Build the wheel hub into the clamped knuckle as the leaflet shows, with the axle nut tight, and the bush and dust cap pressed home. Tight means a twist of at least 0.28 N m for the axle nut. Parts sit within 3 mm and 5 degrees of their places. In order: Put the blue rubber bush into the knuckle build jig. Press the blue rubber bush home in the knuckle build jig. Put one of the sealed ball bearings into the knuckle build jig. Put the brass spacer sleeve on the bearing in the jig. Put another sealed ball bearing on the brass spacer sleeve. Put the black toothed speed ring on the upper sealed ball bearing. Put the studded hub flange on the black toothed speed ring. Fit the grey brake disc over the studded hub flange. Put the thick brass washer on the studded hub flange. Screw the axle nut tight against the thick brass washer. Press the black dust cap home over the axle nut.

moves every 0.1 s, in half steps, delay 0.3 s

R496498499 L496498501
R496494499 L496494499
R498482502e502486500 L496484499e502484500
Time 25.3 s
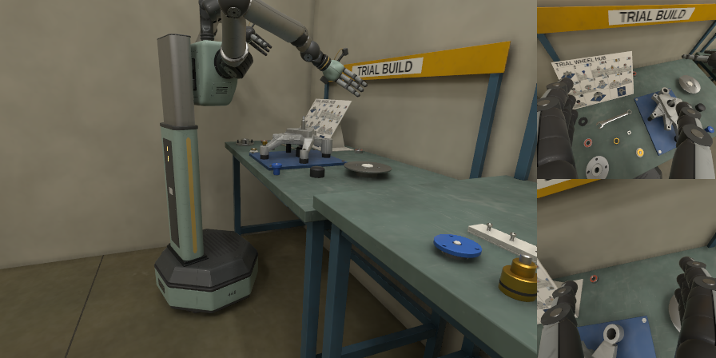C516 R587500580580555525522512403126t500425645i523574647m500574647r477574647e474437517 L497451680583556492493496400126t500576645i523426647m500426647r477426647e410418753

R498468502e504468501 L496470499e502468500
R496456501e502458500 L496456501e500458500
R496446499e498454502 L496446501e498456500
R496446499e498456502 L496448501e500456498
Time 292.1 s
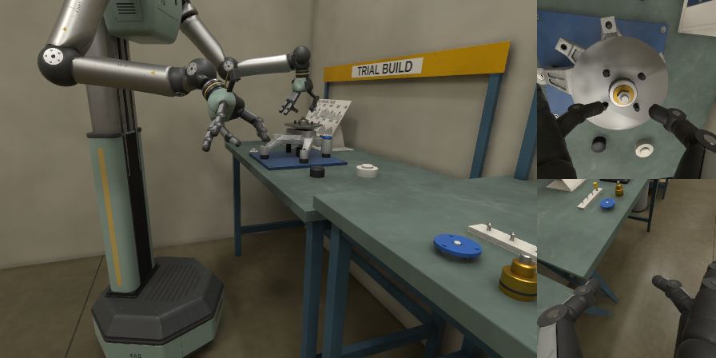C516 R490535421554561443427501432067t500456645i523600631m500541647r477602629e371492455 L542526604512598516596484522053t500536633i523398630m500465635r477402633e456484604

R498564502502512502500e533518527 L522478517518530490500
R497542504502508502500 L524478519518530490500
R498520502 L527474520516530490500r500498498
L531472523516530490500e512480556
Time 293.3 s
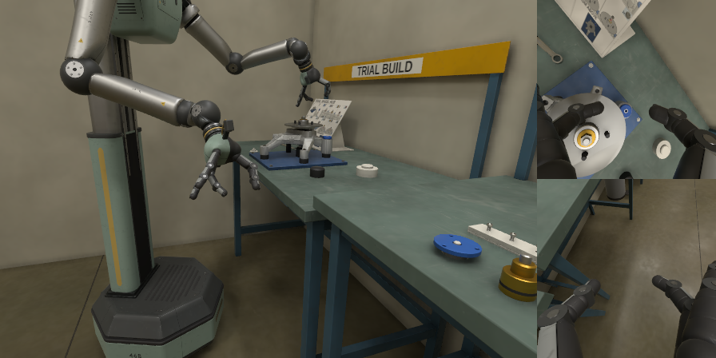C516 R486558419543564437418500443067t500456645i523600631m500541647r477602629e378497462 L561512616549582530581471449054t500537633i523398629m500465635r477399631e461472638

L512480516518532490500
L508480515518532490500
L506480515516530490500
L504482517516530490500
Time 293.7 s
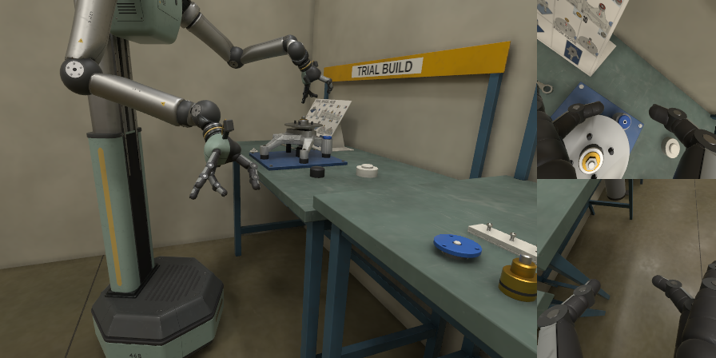C516 R486558419543564437418500443067t500456645i523600631m500541647r477602629e378497462 L565508620561575527565473429054t500537633i523398629m500465635r477399631e460463652

L504480517516530490500
L500478516516530490500
L495470522516530490500
L486460530518530490500
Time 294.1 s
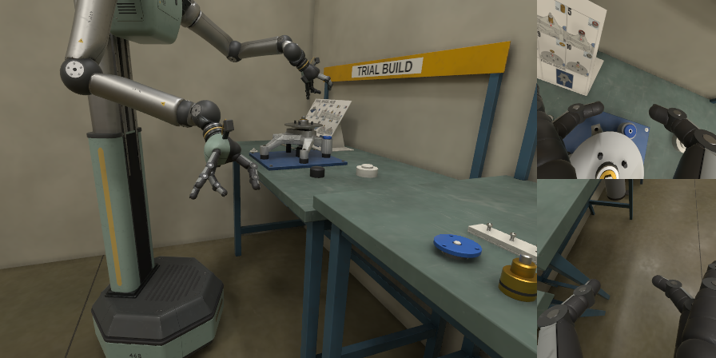C516 R486558419543564437418500443067t500456645i523600631m500541647r477602629e378497462 L567505623571567521545479413054t500537633i523398629m500465635r477399631e456455663

L464446537515528492500
L440436542513526492500
L424438540511522493500
L417444533509520493500
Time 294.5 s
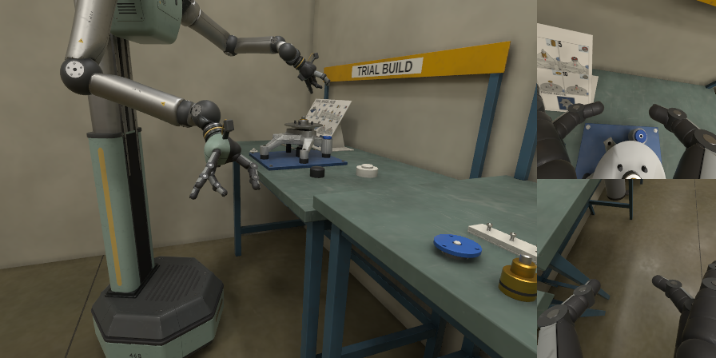C516 R486558419543564437418500443067t500456645i523600631m500541647r477602629e378497462 L565498628579560512524489404054t500537633i523398629m500465635r477399631e448446675

L417448529509518495500
L426454526509516495500
L443464520508512497500
L462476513504508499500
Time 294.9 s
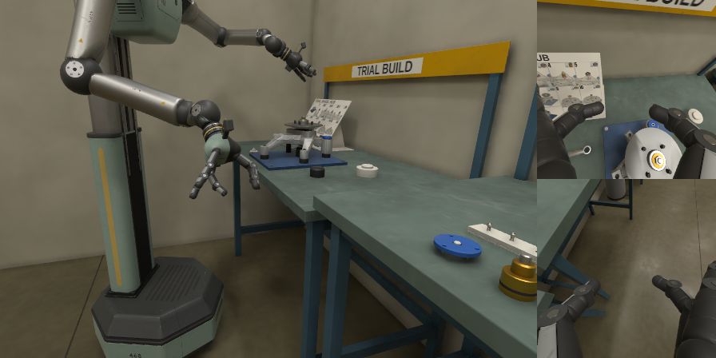C516 R486558419543564437418500443067t500456645i523600631m500541647r477602629e378497462 L549485636583555504507496400054t500537633i523398629m500465635r477399631e430433688

L483486506
L494496501
hold
hold
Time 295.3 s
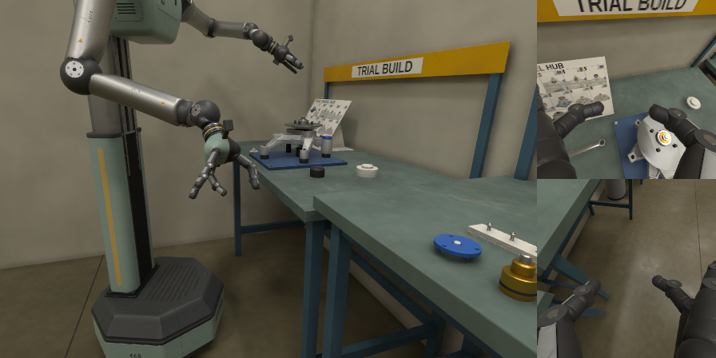C516 R486558419543564437418500443067t500456645i523600631m500541647r477602629e378497462 L539478640584554500499500400054t500537633i523398629m500465635r477399631e421424692

hold
hold
L496498497
R496500497
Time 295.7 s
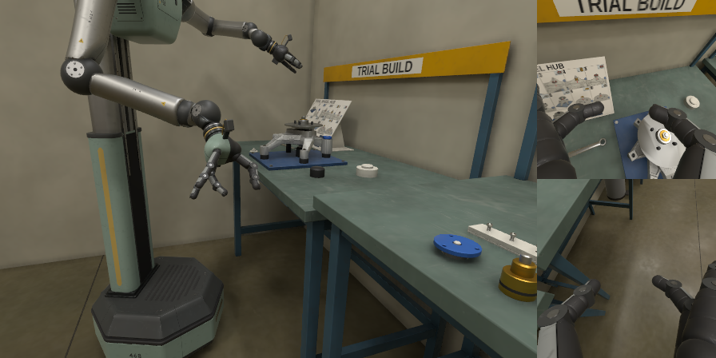C516 R486558419543564437418500443067t500456645i523600631m500541647r477602629e378497463 L539478640584554499499500400054t500537633i523398629m500465635r477399631e421424692

hold
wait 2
B500500503
B500500511
B500500522
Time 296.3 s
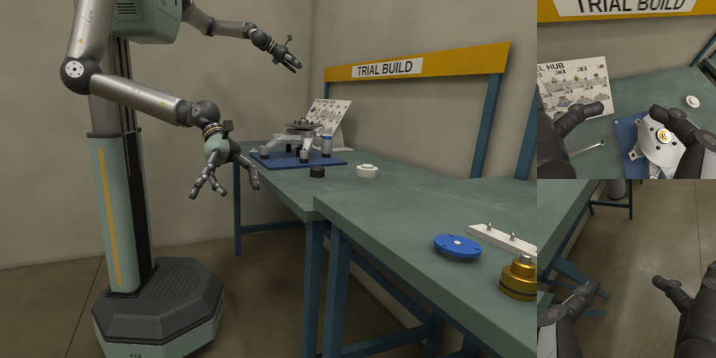C516 R486558419543564437418500443067t500456645i523600631m500541647r477602629e378497462 L539478640584554499499500400054t500537633i523398629m500465635r477399631e421424692

B500500533
R498498500 B500500544
B501501554
B501501562
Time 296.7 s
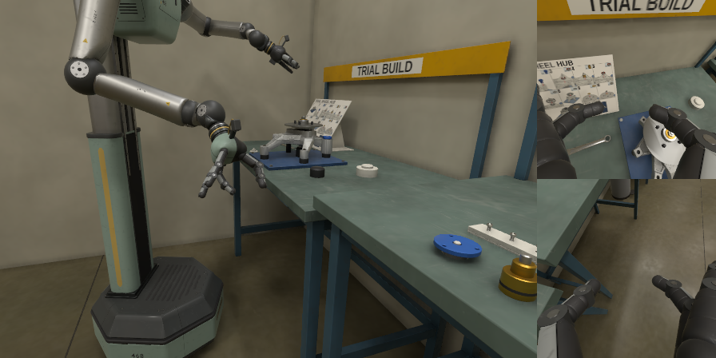C516 R494558425547564440421500438067t500456645i523600631m500541647r477602629e383497462 L533478649584554505505500400054t500537633i523398629m500465635r477399631e412424694

B501500568
B500500573
B500500577
B501501579
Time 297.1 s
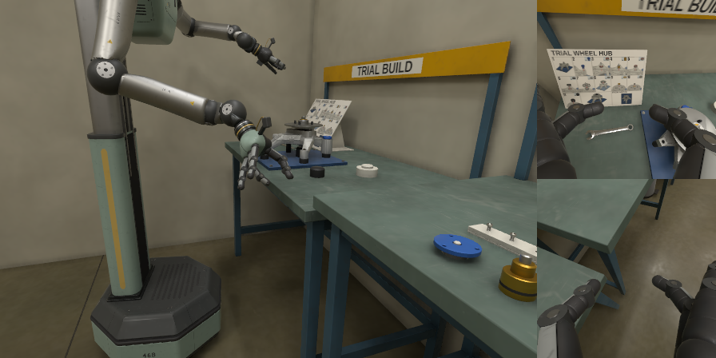C516 R515558448557564449434499425067t500456645i523600631m500541647r477602629e399497465 L513478676582554520523500403054t500537633i523398629m500465635r477399631e386424698

B501501578
B501501575
B500500572
B500500566
